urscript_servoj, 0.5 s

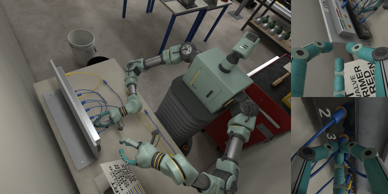R joints 46 33 -70 105 14 -91 143, 641 -183 80, 92 -14 -37, 21 -62 76, 3, tips 0 -11 147, 7 4 147, -9 4 147. L joints 76 32 -49 88 114 -80 61, 628 55 331, 34 -76 -55, -88 -6 -47, 26, tips 0 21 146, 19 -10 146, -18 -11 147. Torso joints 361. Base. Camera 786 192 1018, -44 -35 -83, -81 55 20
servoj([0.8059, 0.5729, -1.2140, 1.8392, 0.2400, -1.5844, 2.4959]) # right
rq_move(249) # right
set_thumb([0.000, -0.011, 0.147]) # right
set_index([0.007, 0.004, 0.147]) # right
set_middle([-0.009, 0.004, 0.147]) # right
servoj([1.3203, 0.5561, -0.8586, 1.5307, 1.9832, -1.3884, 1.0660]) # left
rq_move(208) # left
set_thumb([0.000, 0.021, 0.146]) # left
set_index([0.019, -0.010, 0.146]) # left
set_middle([-0.018, -0.011, 0.147]) # left
set_torso([0.361])
set_base([0.000, 0.000, 0.0000])

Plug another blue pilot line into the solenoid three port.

servoj([0.8355, 0.5646, -1.2333, 1.7892, 0.2373, -1.5449, 2.4981]) # right
rq_move(255) # right
set_thumb([0.000, -0.004, 0.143]) # right
set_index([-0.001, 0.000, 0.142]) # right
set_middle([-0.001, 0.000, 0.143]) # right
servoj([1.3187, 0.5520, -0.8582, 1.5201, 1.9841, -1.3888, 1.0584]) # left
rq_move(206) # left
set_index([0.019, -0.011, 0.146]) # left
set_middle([-0.019, -0.011, 0.146]) # left
set_base([0.000, 0.000, 0.0001])
